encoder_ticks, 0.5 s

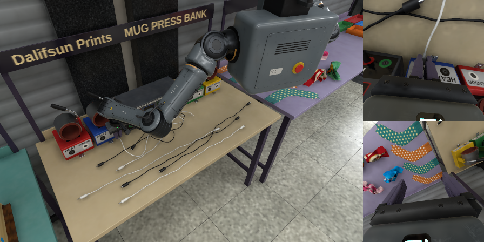R joints 134 -11 122 75 84 47 -144, 541 -374 1342, 0 0 -100, 0 100 0, 94. L joints -33 43 39 84 -63 -32 62, 248 656 849, 24 9 -97, -34 94 0, 11. Torso joints 536. Base. Camera -694 587 1730, 71 -22 -66, -30 -95 0
3575,1921,3431,2899,3004,2580,414,94,1669,2532,2490,3006,1326,1689,2757,11,536,0,0,2048

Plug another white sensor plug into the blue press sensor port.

3575,1923,3434,2894,3004,2581,418,94,1696,2546,2474,2983,1325,1686,2762,0,536,0,0,2048
